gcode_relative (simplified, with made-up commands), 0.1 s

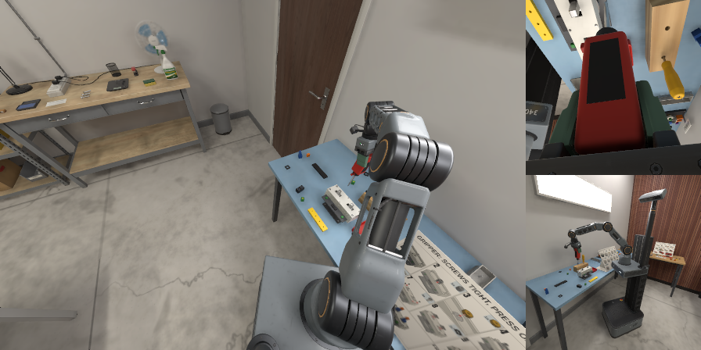R 553 -151 1119, -24 -17 -95, 57 -82 0, 42. Base. Camera 12 178 1617, 63 10 -77, 16 -99 0

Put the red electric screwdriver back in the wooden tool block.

G91 G1 X-2.2 Y-21.1 Z-2.1 A0.0 B0.0 C0.0 S31.8
